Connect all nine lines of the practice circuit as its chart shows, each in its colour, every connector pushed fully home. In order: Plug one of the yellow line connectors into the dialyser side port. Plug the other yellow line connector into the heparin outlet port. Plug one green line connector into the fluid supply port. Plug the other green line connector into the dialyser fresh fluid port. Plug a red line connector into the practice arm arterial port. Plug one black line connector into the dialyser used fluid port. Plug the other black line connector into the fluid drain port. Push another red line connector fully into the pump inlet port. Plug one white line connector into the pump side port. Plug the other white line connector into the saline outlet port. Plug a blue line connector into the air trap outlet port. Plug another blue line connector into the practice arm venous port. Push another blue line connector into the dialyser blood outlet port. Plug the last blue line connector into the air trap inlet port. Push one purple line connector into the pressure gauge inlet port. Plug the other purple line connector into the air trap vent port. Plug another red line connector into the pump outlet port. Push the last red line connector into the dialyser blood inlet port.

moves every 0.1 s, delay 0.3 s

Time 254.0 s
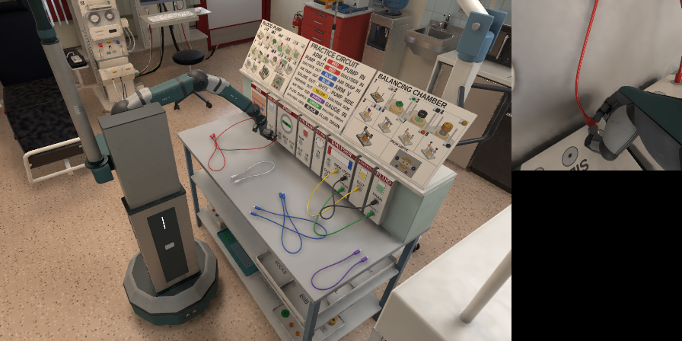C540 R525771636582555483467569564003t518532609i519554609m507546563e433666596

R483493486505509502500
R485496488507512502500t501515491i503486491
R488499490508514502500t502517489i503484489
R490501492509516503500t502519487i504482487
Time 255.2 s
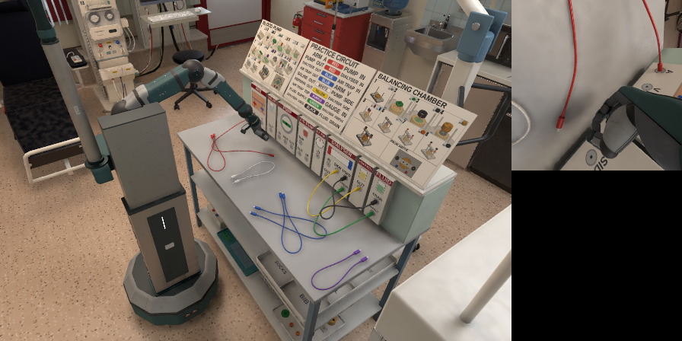C540 R515768628573562472482557580000t518539605i520548606m507546563e431654594

R501502498503504500500t501509495i501496495m500500502
R503503496506508499500t500494500i498511500m500498507
R504505494509512498500t499487501i498520501m500499508
R504506492510513498500t499486502
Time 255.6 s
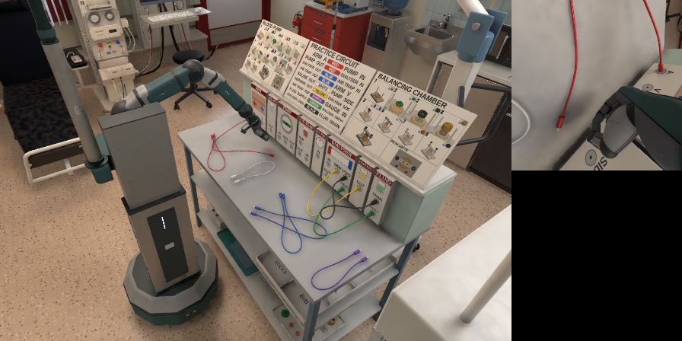C540 R515769628573562471483557581000t518539605i520548606m507546563e431654593

R505507492511514498500t500490502i498511501m500500506
R505507491512514498500t500496501
R505508491512514498500t500498500
R504508491512514498500
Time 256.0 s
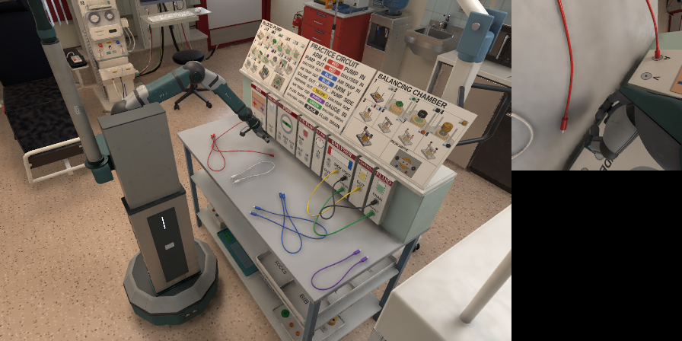C540 R517771625569565467499546589013t517528606i518567607m507544571e432656592

R504508491512513498500
R505507491513513498500
R505507491513513498500
R504508492513512498500
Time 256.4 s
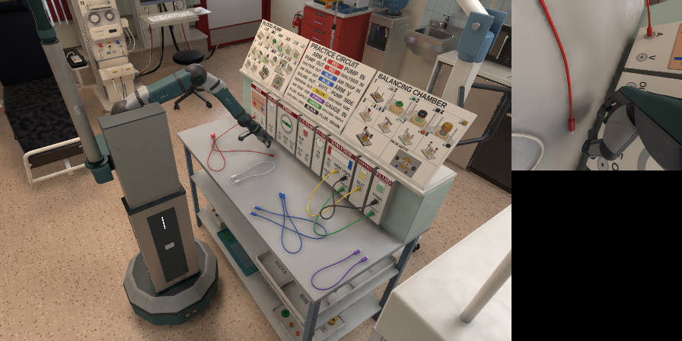C540 R519775621563570466522527594016t517525606i517569607m507544574e434658590

R504507493512511498500
R504505493511510498500
R503503494508507499500
R501503496505505499500
